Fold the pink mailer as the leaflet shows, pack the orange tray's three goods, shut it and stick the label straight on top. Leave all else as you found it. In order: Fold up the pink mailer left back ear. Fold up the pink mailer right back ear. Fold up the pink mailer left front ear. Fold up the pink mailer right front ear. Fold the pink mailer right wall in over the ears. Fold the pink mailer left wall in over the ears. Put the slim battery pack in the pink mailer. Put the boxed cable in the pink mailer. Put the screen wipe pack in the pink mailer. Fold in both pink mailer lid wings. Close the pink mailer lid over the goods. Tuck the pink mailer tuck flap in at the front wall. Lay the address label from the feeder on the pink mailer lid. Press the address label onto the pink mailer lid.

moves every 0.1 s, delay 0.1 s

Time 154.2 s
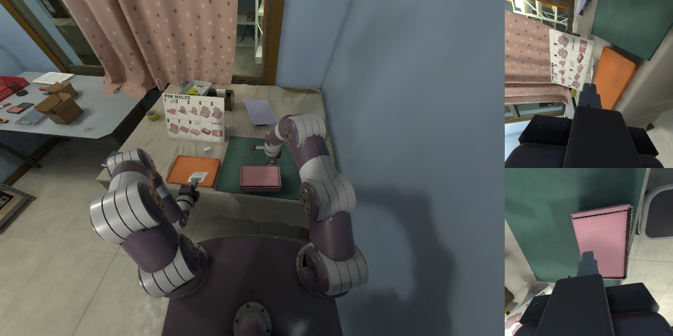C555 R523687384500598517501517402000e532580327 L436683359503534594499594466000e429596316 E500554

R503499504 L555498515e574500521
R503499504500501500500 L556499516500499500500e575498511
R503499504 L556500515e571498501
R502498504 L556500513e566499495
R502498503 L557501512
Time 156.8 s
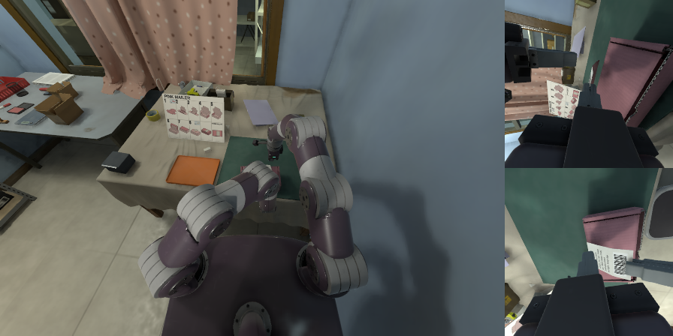C555 R525687391500599517499517401000e533583330 L516691374502534594499594466000e503604307 E500554

R484516494498501500500 L498518492
R483517494498500500500 L498520491
R485514494498500500500 L499518492
R487511494 L500516493500500500500
R490509495498500501500 L500515494
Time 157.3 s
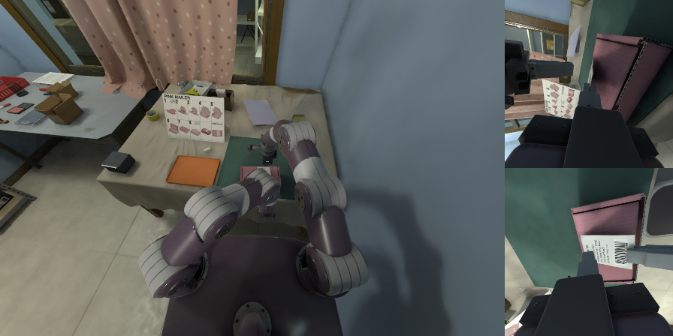C555 R518695388501599513498513401000e529589331 L516700370502534594499594466000e505612306 E500554

R495514491496500501500 L499514494
R499520488494500500500 L499511496
R500522488494500500500 L499506498
R499522488495500500500
R500518491
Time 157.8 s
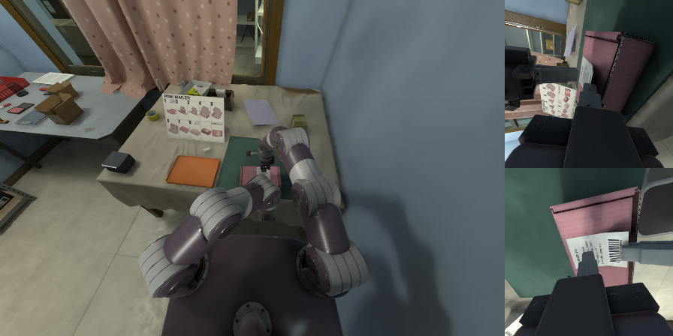C555 R516706383500600504498504400000e527598334 L515706369502534594499594466000e506618305 E500554

R500513495499500500500
R500507498
R499506498
hold
hold
L500498499501499500514
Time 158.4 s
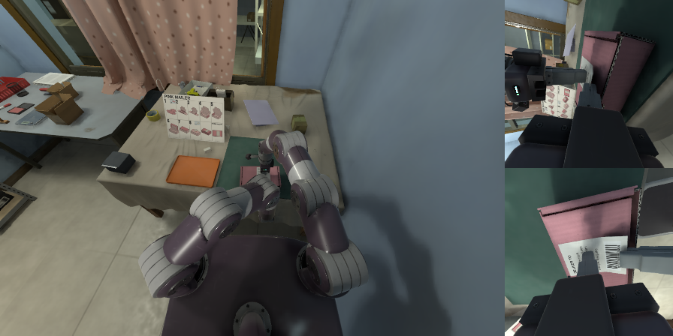C555 R516709382500600503498503400000e527601335 L515706369502535594499594465000e505618306 E500554

L500497499501499500511
L500499498500500500500
hold
hold
hold
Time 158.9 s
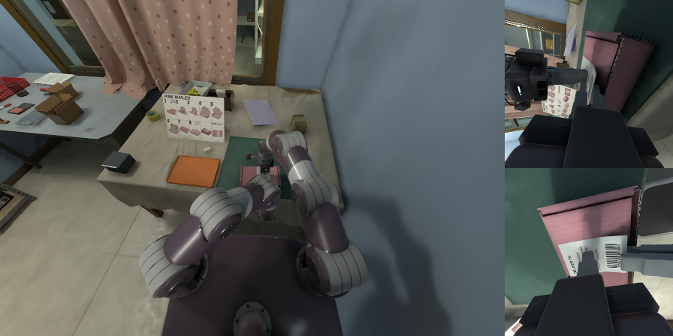C555 R516709383500600503498503400000e527601335 L516706369501534594499594466011e506618306 E500554

L499498494
L499497484
R499502497 L493492478
R499495496 L481484477
R499491495500500500540 L469477483
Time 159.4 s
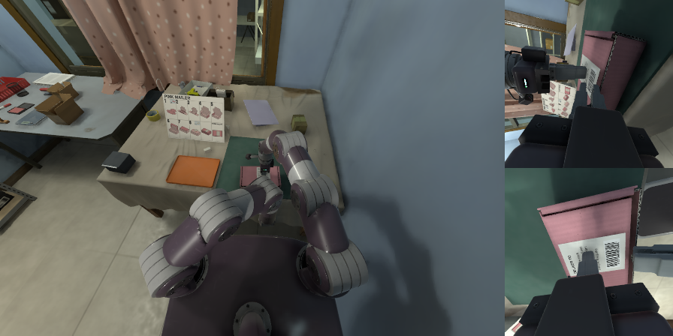C555 R516709382500600502498502400000e527600334 L513703362501534594499594466011e506614302 E500554

R499491495501500500540 L460474492
R499497495500500500536 L456475501501500500540
R499503497 L453478507501500500540e463480518
R499508498 L451481510501499500540
R500509498 L451482510501499500516
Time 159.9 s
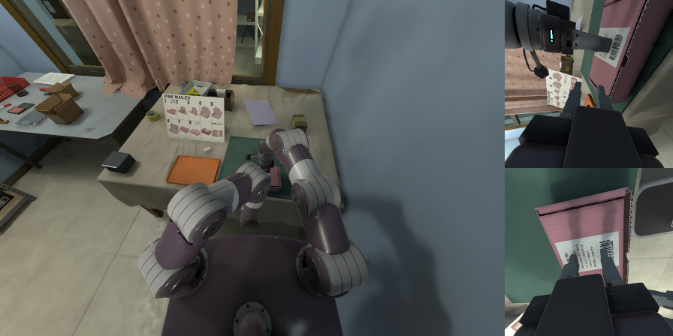C555 R516707380500600503498503400043e527598334 L494692360502534594499594466044e495603308 E500554

R500507499 L452483509
L451483510
R500501499 L462487509
R500494499 L482494505
R500490499500500500540
